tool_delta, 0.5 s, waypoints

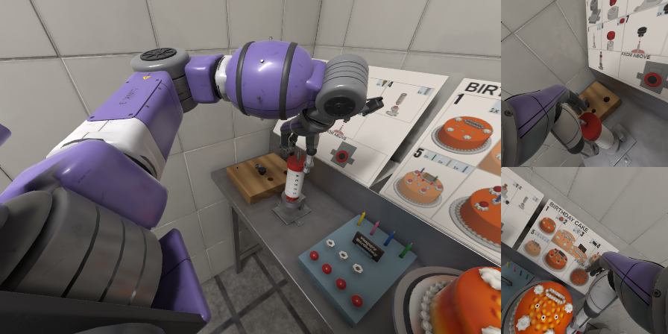R 360 73 37, 0 100 0, 85 0 53, 96, tips 15 -12 123, 21 106 124, 4 106 125, -13 107 122. L 117 265 404, 1 100 0, 34 -1 -94, 65, tips 15 -6 124, 23 -87 126, 7 -86 125, -10 -40 66. Base. Head 58 35. Camera 458, 0 58 82, 100 0 0

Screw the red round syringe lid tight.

R500500500500500500500 L498502499502499408501t500500500i500500500m500500500r500500500 B500500500
